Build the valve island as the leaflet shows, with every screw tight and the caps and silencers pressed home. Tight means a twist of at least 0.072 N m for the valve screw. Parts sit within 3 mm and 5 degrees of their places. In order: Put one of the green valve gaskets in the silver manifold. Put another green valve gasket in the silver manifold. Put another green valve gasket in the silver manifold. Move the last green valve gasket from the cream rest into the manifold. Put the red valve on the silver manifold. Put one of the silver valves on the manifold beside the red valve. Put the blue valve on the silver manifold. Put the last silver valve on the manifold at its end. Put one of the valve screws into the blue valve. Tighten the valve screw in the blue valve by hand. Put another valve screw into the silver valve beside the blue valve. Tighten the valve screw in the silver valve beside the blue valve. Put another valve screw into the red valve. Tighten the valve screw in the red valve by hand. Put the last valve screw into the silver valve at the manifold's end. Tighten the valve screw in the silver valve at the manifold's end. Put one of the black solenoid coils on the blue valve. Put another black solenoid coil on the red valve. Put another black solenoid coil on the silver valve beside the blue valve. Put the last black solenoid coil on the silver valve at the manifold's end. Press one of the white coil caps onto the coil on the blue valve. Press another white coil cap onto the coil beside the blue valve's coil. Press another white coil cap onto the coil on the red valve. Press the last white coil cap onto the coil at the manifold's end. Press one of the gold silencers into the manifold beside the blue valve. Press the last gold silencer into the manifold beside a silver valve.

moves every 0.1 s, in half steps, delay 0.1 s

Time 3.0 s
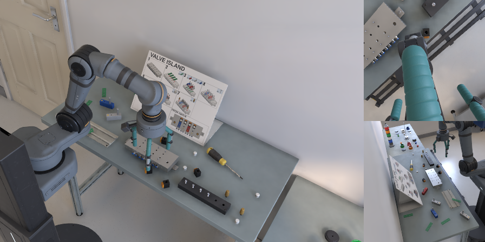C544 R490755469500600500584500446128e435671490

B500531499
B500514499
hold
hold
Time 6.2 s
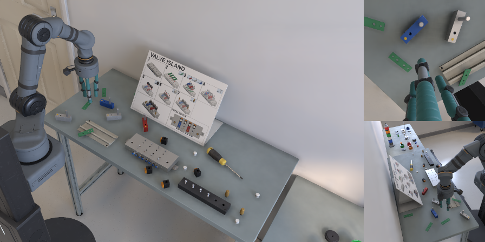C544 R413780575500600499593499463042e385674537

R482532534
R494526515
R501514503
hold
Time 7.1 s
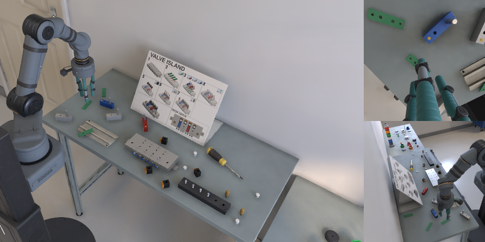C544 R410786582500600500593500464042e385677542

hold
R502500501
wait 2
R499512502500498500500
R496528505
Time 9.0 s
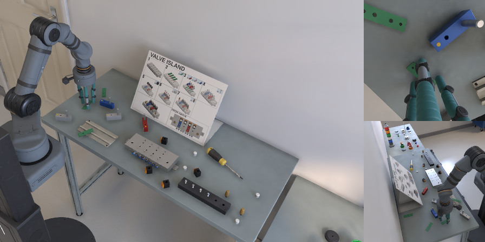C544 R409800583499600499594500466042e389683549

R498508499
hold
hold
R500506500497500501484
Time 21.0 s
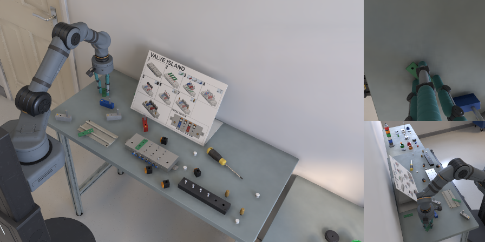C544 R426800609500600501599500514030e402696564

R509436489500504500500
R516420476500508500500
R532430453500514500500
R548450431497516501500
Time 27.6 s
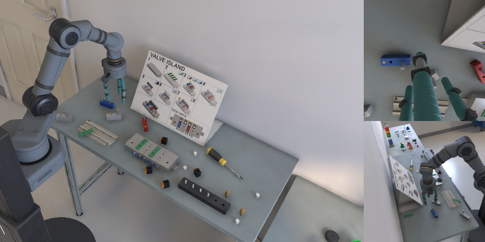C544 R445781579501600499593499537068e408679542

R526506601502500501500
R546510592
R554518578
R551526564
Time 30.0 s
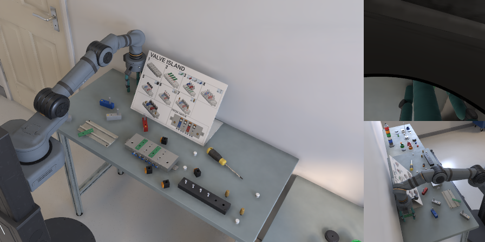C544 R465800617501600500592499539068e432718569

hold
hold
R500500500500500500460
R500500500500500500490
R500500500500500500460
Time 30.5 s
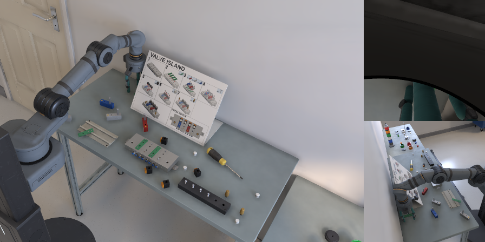C544 R465800617500600500592499539067e432718569

R500502500500500500461
hold
hold
R502502501
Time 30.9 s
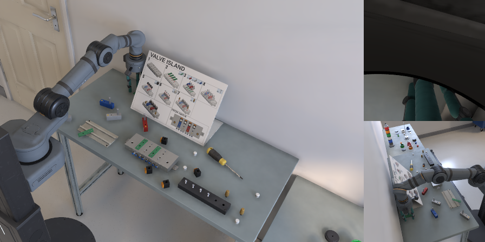C544 R465800617500600501592499539042e432718569

hold
hold
hold
R500502500500500500493
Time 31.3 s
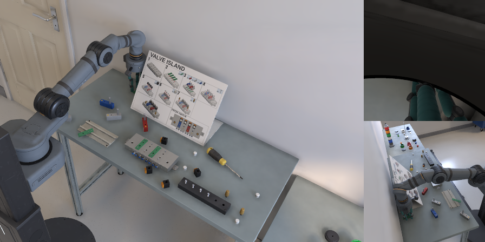C544 R465800617500600501592499539031e432718569

R500502500500500500504
hold
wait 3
R498486499
R495472496
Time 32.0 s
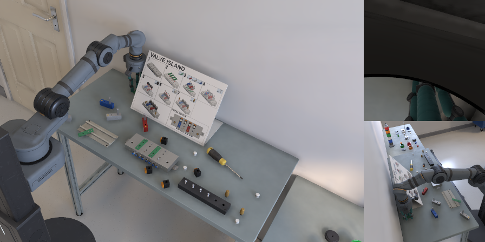C544 R465800617500600501592499539030e432718569

R487462490
R479464483e476462490
R474466479
R469468475
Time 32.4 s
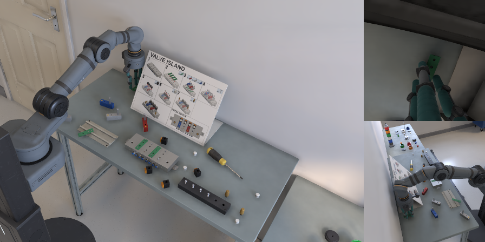C544 R463793615500600501592499539030e429711566

R465464470
R459464464
R453466451
R451470439
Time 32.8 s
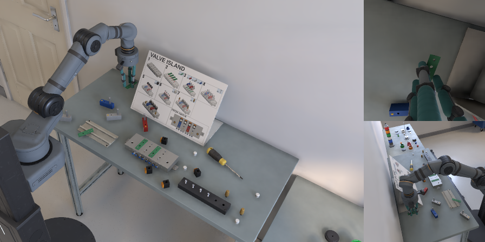C544 R455786609501600501592499539030e421699561

R450478421
R454488406
R473494398
R496496393
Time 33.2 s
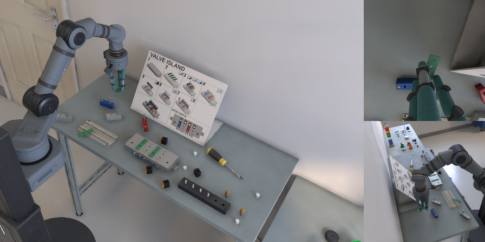C544 R444781590501600502592498539030e408681545

R522498392497498503500
R540500397497496503500
R553500403497496501500
R560500406
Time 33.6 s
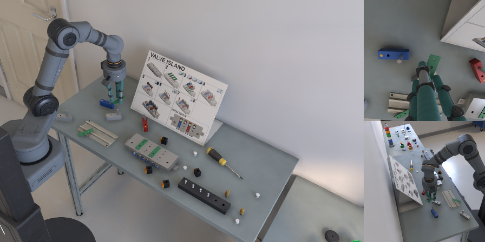C544 R448781570500600501591499541030e409677536

R562500407498496499500
R562500407e533500466
R562500407498496499500
R561500408498496499500
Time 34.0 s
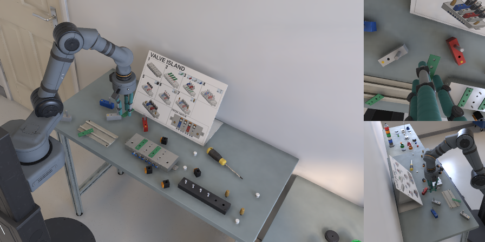C544 R461781549500600501590499543030e416675527

R564500407498496499500
R564500407
R561504408
R558508411
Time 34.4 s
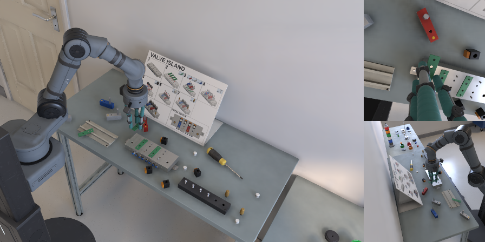C544 R474780529500600501589499545030e425676518

R550520425
R538532444498498499500
R521534470
R508528490
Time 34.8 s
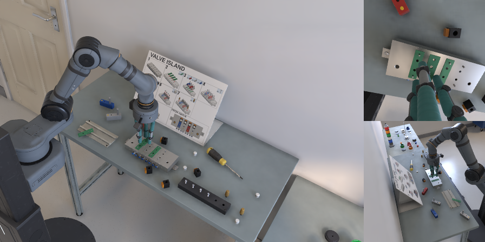C544 R485785512500600500589500546030e436678510

R501516498
hold
hold
R499500502
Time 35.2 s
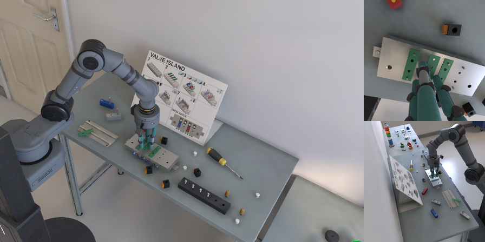C544 R486789511501600500589500546030e439680510

hold
R497504497
R494506493502502501500
R496504494
hold
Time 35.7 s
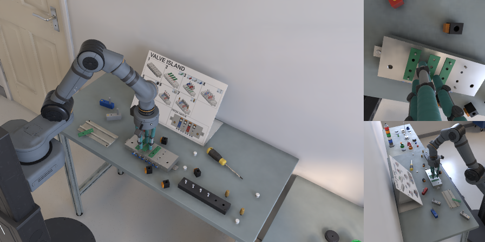C544 R485790510500600500589500545030e439680509

hold
hold
R500502500
R500506500
R500508500
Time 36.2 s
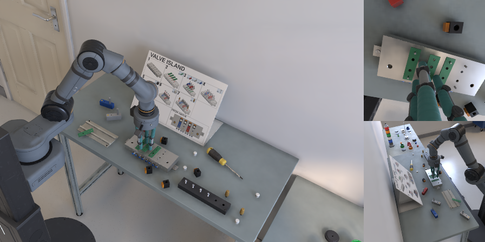C544 R485790510500600500589500545030e439680509

R500508500
R500508500
R500508500
R500506500
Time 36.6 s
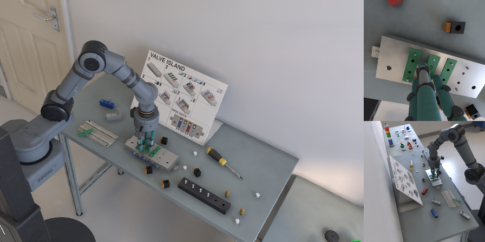C544 R485792510500600500589500545030e440680509

hold
hold
hold
R500500500500500500510
R500500500500500500508
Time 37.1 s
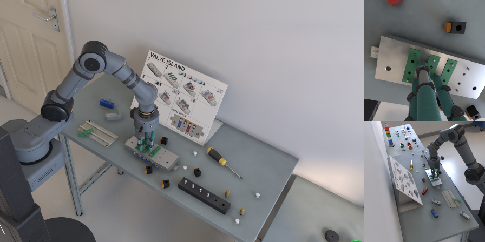C544 R485792510500600500589500545031e440681509

hold
hold
hold
hold
R497484503
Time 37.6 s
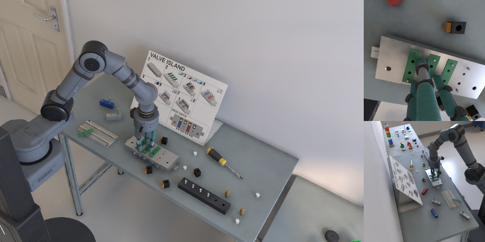C544 R485792510500600500589500545038e440681509

R488468508500502500504
R466458521500508500500
R442458537500514500500
R425464547498516499500
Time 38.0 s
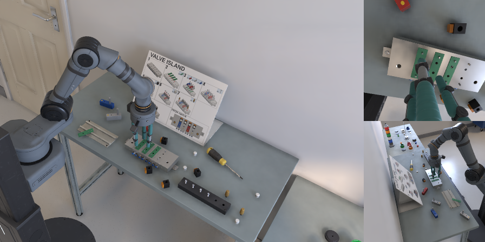C544 R480785513501600501591499542042e434678510

R416472552497518501500
R413478553499518502500
R416484552501518503500
R427498546501516503500
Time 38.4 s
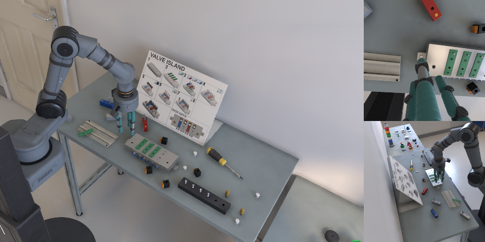C544 R462779525501600500596499529042e416672515

R442510537499512502500
R465518522499508502500
R483520510
R495514502
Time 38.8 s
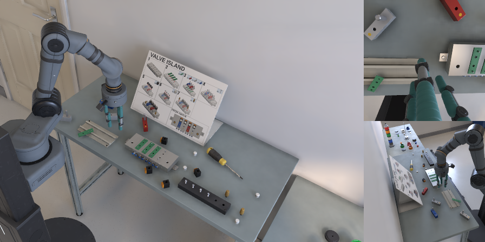C544 R451782531501600500598499521042e407671519

hold
hold
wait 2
R497500501 B500499500
R497500503 B500498500
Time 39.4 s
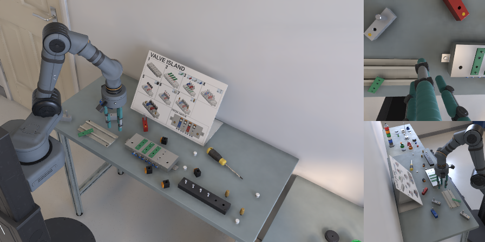C544 R451783531500600500598500521042e408671519

R497500503 B500497500
R494500504 B500496500
R491500505 B500496500
R491500505 B500495500
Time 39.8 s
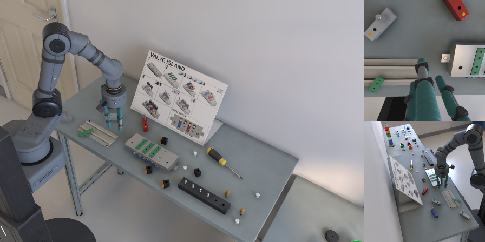C544 R451783532500600500598500521042e408671519

R491500505 B500494500
R489500506 B500493500
R488500508 B500493500
R485500509 B500492500
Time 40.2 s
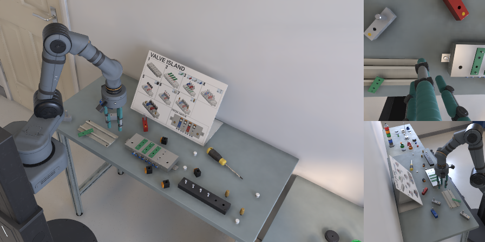C544 R451783531500600500598500521042e408671518

R485500511 B500491500
R485500511 B500490500
R483500510 B500489500
R480500511 B500489500
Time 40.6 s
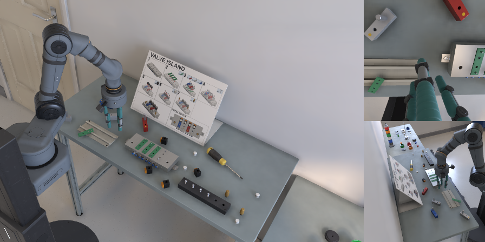C544 R451783531500600500598500521042e409671516

R479500513 B500488500
R479500513 B500488500
R479500513 B500487500
R477500514 B500486500
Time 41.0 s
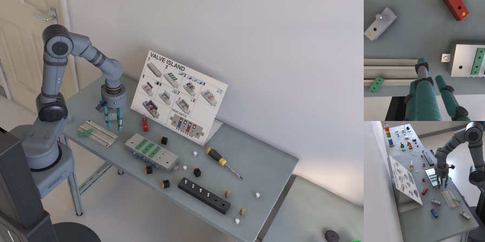C544 R451783531500600500598500521042e410670514

R476500516 B500486500
R476500516 B500486500
R474500515 B500485499
R473500517 B500484499
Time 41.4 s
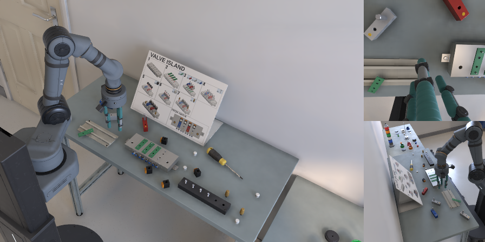C544 R451783532500600500598500521042e411670511

R474500515 B500484500
R474500517 B500484500
R471500518 B500484500
R471500518500500500500 B500483500
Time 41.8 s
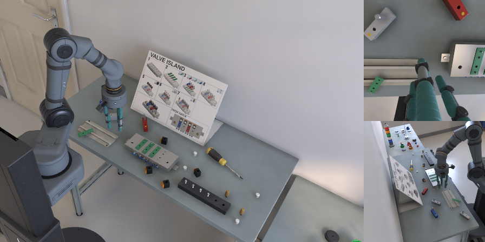C544 R451783531500600500598500521043e414670507

R474500517 B500483500
R473500519e477502508 B500483500
R471500518 B500483500
R468500519 B500482500
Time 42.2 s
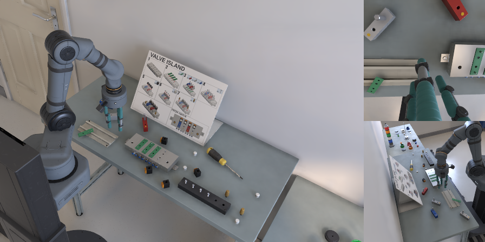C544 R451783531500600500598500521042e415670505

R473500519 B500482500
R474500517 B500483500
R471500518 B500483500
R468500519 B500483500
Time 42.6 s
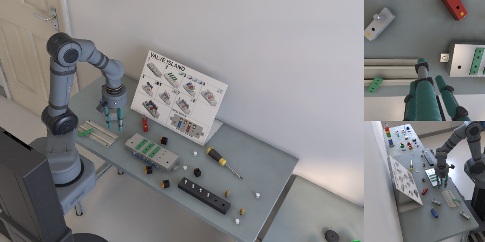C544 R451783531500600500598500521042e418670502

R471500518 B500483500
R474500517 B500483500
R473500519 B500483500
R473500519 B501483500
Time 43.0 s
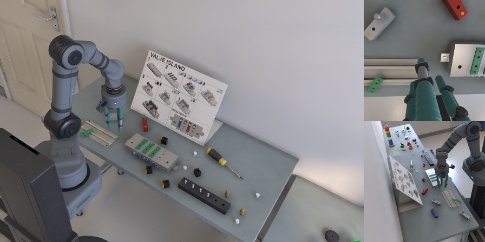C544 R451783531500600500598500521043e421670499

R472500517 B501484499
R474500517 B499484499
R474500515 B499485500
R474500515 B501485500
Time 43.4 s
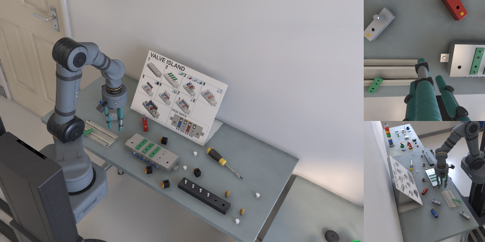C544 R451783531500600500598500521042e424670496

R478500517 B501485500
R478500517500500500500 B500486500
R478500513 B500487500
R475500514 B500487500
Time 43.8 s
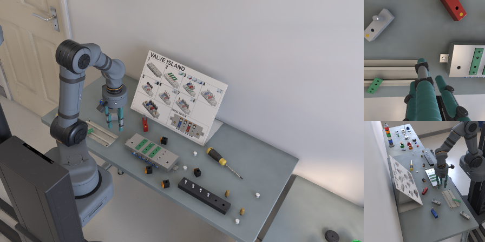C544 R452783531501600500598499521042e428671493

R479502515 B500487500
R482500512 B500488500
R482500512 B500489500
R482500512 B500490500
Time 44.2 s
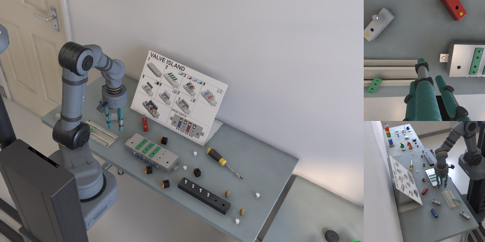C544 R452783531500600500598500521042e430671492

R483500510 B500490500
R485500509 B500491500
R485500509 B500491500
R486500507 B500492500
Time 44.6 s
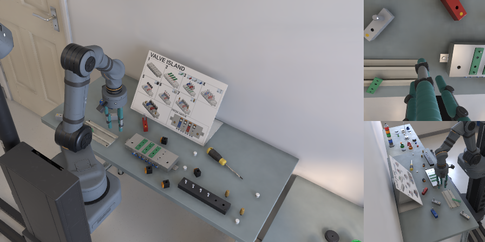C544 R452783531500600500598500521042e432671491

R488500508 B500493500
R491500507 B500494500
R491500505 B500495500
R494500504 B500496500
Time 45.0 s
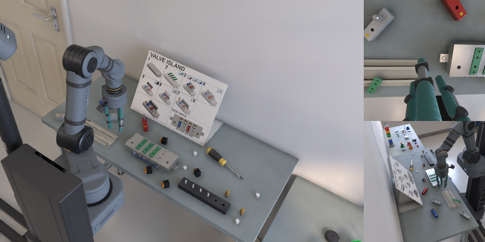C544 R452783531500600500598500521042e433672490

R494500504 B500497500
B500498500
R497500503 B500498500
hold
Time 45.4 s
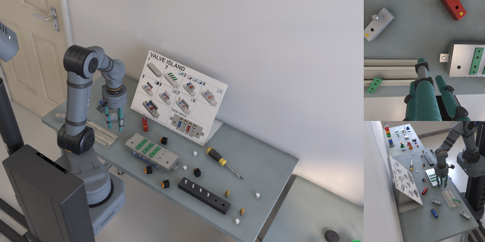C544 R452783531500600500598500521042e434672489

hold
hold
R497500501
R485502500501502498500
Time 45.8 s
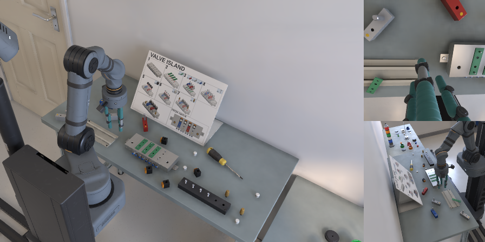C544 R452783531500600500598500521042e434672489

R468504500503504497500
R446504500509510495500
R428506501514514493500
R413506501516518492500
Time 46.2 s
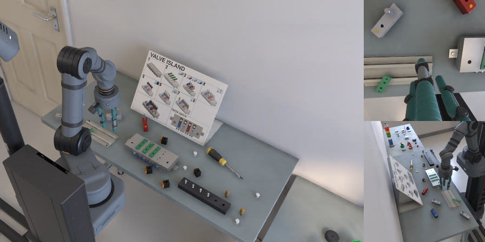C544 R443784532503600505599496515042e429671487

R409508502517520490500
R409512502517520490500
R413516501518520492500
R430522502517516494500
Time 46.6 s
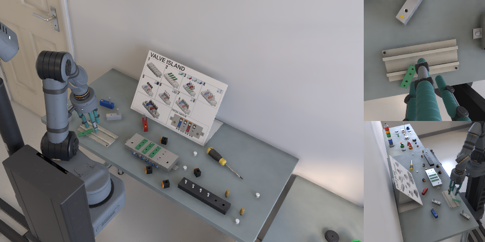C544 R423786532512598516599488500042e415671480

R448526500513514494500
R470526501
R488522502504504500500
R499512502
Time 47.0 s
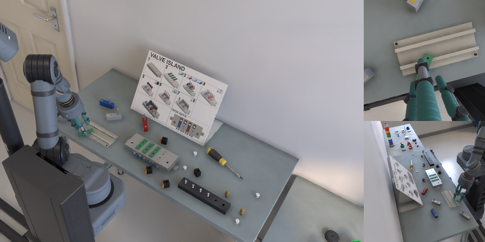C544 R413791532517596522598485491042e405674479

hold
hold
hold
R500508504501502503500
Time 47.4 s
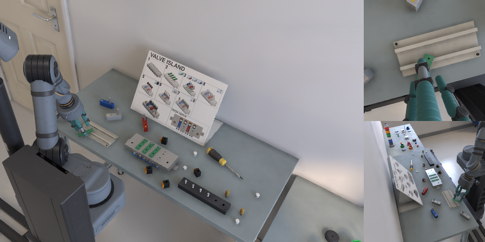C544 R413792532517596523598485490042e405675480

R500516511503506503500
R502520512
R503522510
R500500500
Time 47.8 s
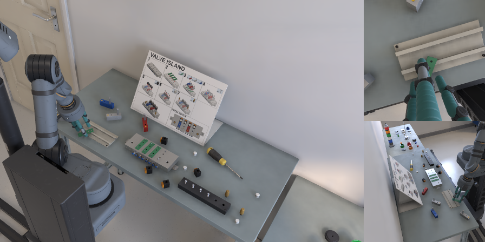C544 R414796534516596524598487488042e405677483

hold
hold
hold
hold
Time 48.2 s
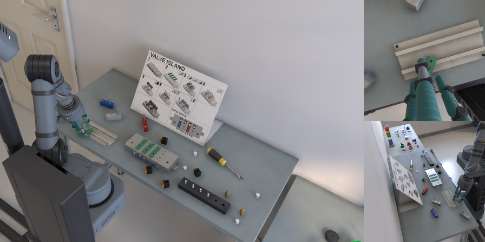C544 R414795534516596524598487488042e405677483

hold
hold
Re503496508
hold
